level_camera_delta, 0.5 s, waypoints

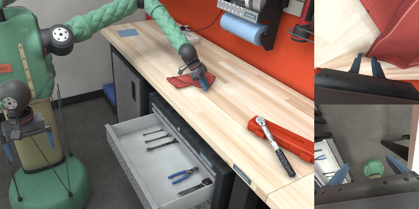R -392 635 670, 0 100 0, -89 0 -45, 110. L 264 769 1302, 51 84 -17, 37 -3 93, 29. Camera 1139, 0 56 83, 100 -1 0

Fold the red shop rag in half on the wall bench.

R501500500500500500500 L503503509500500501479
